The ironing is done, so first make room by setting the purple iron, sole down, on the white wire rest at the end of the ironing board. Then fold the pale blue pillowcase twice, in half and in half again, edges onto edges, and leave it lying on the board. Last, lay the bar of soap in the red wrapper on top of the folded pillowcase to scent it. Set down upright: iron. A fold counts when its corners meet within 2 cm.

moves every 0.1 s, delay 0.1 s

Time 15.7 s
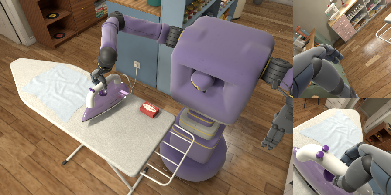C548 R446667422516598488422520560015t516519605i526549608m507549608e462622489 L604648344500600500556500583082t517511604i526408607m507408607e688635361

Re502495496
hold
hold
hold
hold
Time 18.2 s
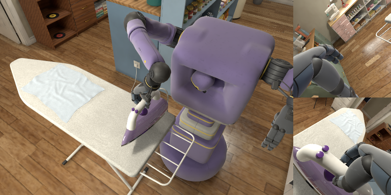C548 R499661383517598489420520557015t516519605i526549608m507549608e490605446 L604649344500600501556500583082t517511604i526408607m507408607e688635361

R537502475e528509468
R536503475499499500500e530510469
R536504475e531513470
R534508477499499499500e527521470
R531511479e522529472
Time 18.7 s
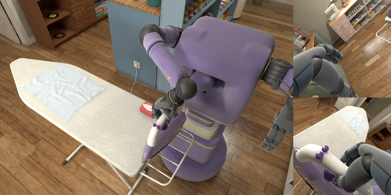C548 R519667369517598489419520555015t516519605i526549608m507549608e506612431 L605649344499600501556500583082t517511604i526408607m507408607e688636360

R526512483e519529477 L499498502
R520510489499499500500e516522483
R512505494t505529490i500476485e510515490
R505499499
hold
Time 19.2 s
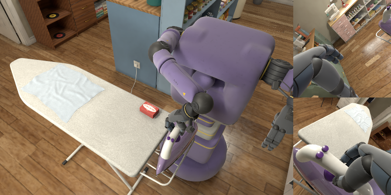C548 R529674362517598489418520554015t517519605i526549607m507549607e512623423 L605649344499600501556500583082t517511604i526408607m507408607e688636360

hold
hold
hold
hold
R498494503
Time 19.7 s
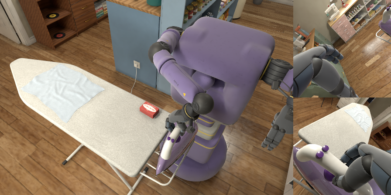C548 R529674362517598489418520554015t517519605i526549607m507549607e512623423 L604649344499600501556500583082t517511604i526408607m507408607e688636360

hold
R498495503
R499495503
hold
hold
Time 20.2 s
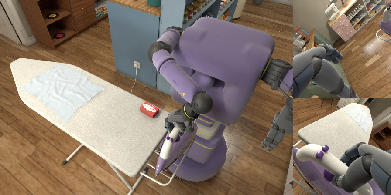C548 R528674362517598489418520554015t517519605i526549607m507549607e512622423 L604649344499600501556500583082t517511604i526408607m507408607e688636360

hold
hold
hold
hold
hold
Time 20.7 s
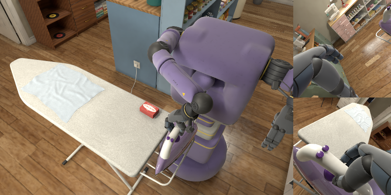C548 R528674362517598489418520554015t517519605i526549607m507549607e512622423 L604649344499600501556500583082t517511604i526408607m507408607e688636360

hold
hold
hold
hold
hold
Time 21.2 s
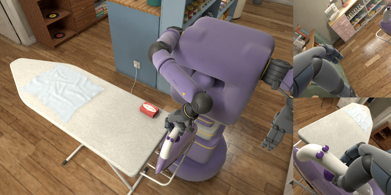C548 R528674362517598489418520554015t517519605i526549607m507549607e512622423 L604649344499600501556500583082t517511604i526408607m507408607e688636360

hold
hold
hold
hold
hold
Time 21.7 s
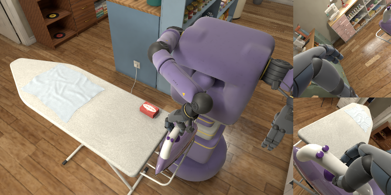C548 R528674362517598489418520554015t517519605i526549607m507549607e512622423 L604649344499600501556500583082t517511604i526408607m507408607e688636360

hold
hold
R500501502
R499508502e496516496
R499510502
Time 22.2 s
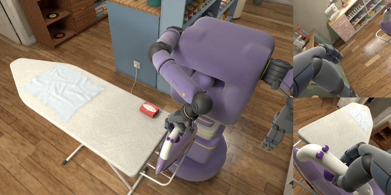C548 R528676362517598489418520554015t517519605i526549607m507549607e511625423 L605649344499600501556500583082t517511604i526408607m507408607e688635360

R499508503500499499500
R500506503m500484491e497513497
R500505502e498513497
R500505502e500509497
R500507502t504522494i500481489m500488494e501505498
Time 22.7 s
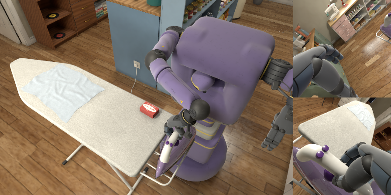C548 R528683362517598490418520554015t517519605i526549607m507549607e509632422 L604649344499600501556500583082t517511604i526408607m507408607e688635360

R500505503t501508499i500493497m500496498
Rt500498500i500503501m500503501
R500499502500500500500t499496500i500506501m500506501
Rt499494500i500507501m500507501
Rt499484499i500522499m500521499
